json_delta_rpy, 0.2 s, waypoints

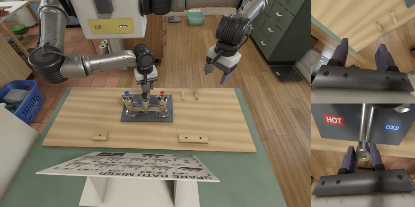R 291 167 955, 0 0 -100, 29 -96 0, 30. L 357 450 1083, 0 0 -100, -77 -64 0, 60. Base. Camera 816 253 1485, -62 -6 -78, -4 100 -5

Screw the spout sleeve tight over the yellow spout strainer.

{"right": {"position": {"x": -0.6, "y": 1.1, "z": -1.9}, "rotation": {"roll": 0.2, "pitch": 0.1, "yaw": -23.6}, "grip": 0.28}, "left": {"position": {"x": -0.1, "y": 0.4, "z": 0.1}}, "base": {"forward": -0.1, "left": 0.0, "turn_left": 0.0}}
